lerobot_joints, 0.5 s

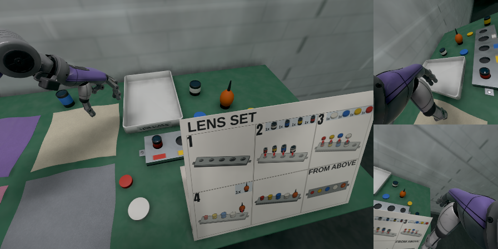R joints 29 125 34 115 113 -73 42, 411 -258 444, 0 0 -100, 100 0 0, 96, tips 15 -12 123, 21 106 124, 4 106 125, -13 107 122. L joints 58 82 -34 114 78 -55 9, 476 332 138, 0 -1 -100, -93 37 0, 73, tips 15 -3 125, 24 -90 125, 6 -90 125, -10 -40 66. Torso joints 426. Base. Head 12 50. Camera 163 16 483, 63 13 -77, 21 -98 0
{"right_j1.pos": 28.7, "right_j2.pos": 125.0, "right_j3.pos": 33.7, "right_j4.pos": 115.5, "right_j5.pos": 113.5, "right_j6.pos": -72.9, "right_j7.pos": 41.9, "right_grip.pos": 100, "right_thumb_x.pos": 15.0, "right_thumb_y.pos": -12.0, "right_thumb_z.pos": 123.1, "right_index_x.pos": 21.1, "right_index_y.pos": 105.7, "right_index_z.pos": 124.2, "right_middle_x.pos": 4.0, "right_middle_y.pos": 106.2, "right_middle_z.pos": 125.3, "right_ring_x.pos": -12.5, "right_ring_y.pos": 106.7, "right_ring_z.pos": 121.6, "left_j1.pos": 58.2, "left_j2.pos": 81.7, "left_j3.pos": -33.9, "left_j4.pos": 114.3, "left_j5.pos": 77.8, "left_j6.pos": -54.6, "left_j7.pos": 9.0, "left_grip.pos": 76, "left_thumb_x.pos": 15.1, "left_thumb_y.pos": -2.7, "left_thumb_z.pos": 124.5, "left_index_x.pos": 23.6, "left_index_y.pos": -90.3, "left_index_z.pos": 125.4, "left_middle_x.pos": 6.4, "left_middle_y.pos": -90.3, "left_middle_z.pos": 125.0, "left_ring_x.pos": -9.8, "left_ring_y.pos": -40.0, "left_ring_z.pos": 65.8, "t1.pos": 426.0, "forward.pos": 0.0, "left.pos": 0.0, "turn_left.pos": 0.0, "pan.pos": 12.0, "tilt.pos": 50.1}

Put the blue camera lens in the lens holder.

{"right_j1.pos": 28.6, "right_j2.pos": 125.1, "right_j3.pos": 33.7, "right_j4.pos": 115.4, "right_j5.pos": 113.5, "right_j6.pos": -72.9, "right_j7.pos": 41.9, "right_grip.pos": 100, "right_thumb_x.pos": 14.9, "right_thumb_y.pos": -11.9, "right_thumb_z.pos": 123.1, "right_index_x.pos": 21.1, "right_index_y.pos": 105.6, "right_index_z.pos": 124.2, "right_middle_x.pos": 3.9, "right_middle_y.pos": 106.2, "right_middle_z.pos": 125.3, "right_ring_x.pos": -12.5, "right_ring_y.pos": 106.6, "right_ring_z.pos": 121.7, "left_j1.pos": 58.6, "left_j2.pos": 80.4, "left_j3.pos": -32.2, "left_j4.pos": 95.2, "left_j5.pos": 80.6, "left_j6.pos": -54.3, "left_j7.pos": 2.6, "left_grip.pos": 76, "left_thumb_x.pos": 15.2, "left_thumb_y.pos": -2.5, "left_thumb_z.pos": 124.5, "left_index_x.pos": 23.6, "left_index_y.pos": -90.5, "left_index_z.pos": 125.3, "left_middle_x.pos": 6.4, "left_middle_y.pos": -90.5, "left_middle_z.pos": 125.0, "left_ring_x.pos": -9.9, "left_ring_y.pos": -40.3, "left_ring_z.pos": 65.6, "t1.pos": 426.0, "forward.pos": 0.0, "left.pos": 0.0, "turn_left.pos": 0.0, "pan.pos": 12.0, "tilt.pos": 50.0}
